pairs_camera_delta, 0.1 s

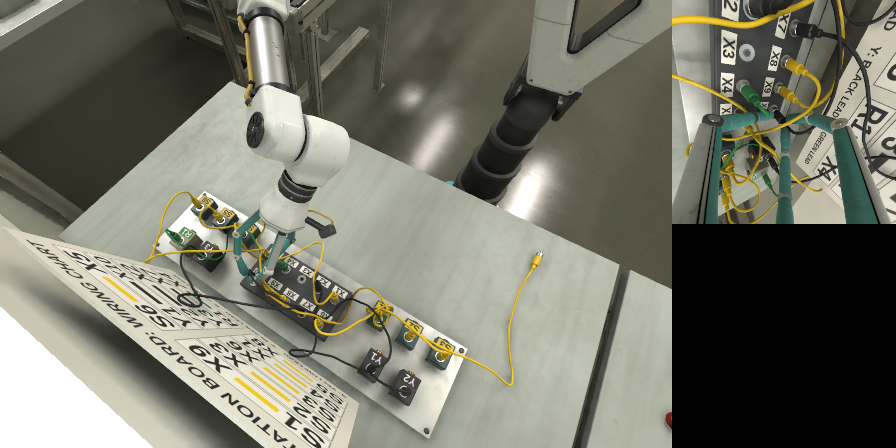R -163 95 634, -47 72 51, -60 16 -78, 18, tips 0 -24 199, 8 5 198, -9 8 198. Base. Camera 688, -2 -46 -89

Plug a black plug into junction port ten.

position x=+0 y=+0 z=+0 grip=+7 thumb thumb_x=+0 thumb_y=+0 thumb_z=+0 index index_x=+5 index_y=+3 index_z=+0 middle middle_x=-4 middle_y=+2 middle_z=+0 | base forward=+0 left=+0 turn_left=+0.0
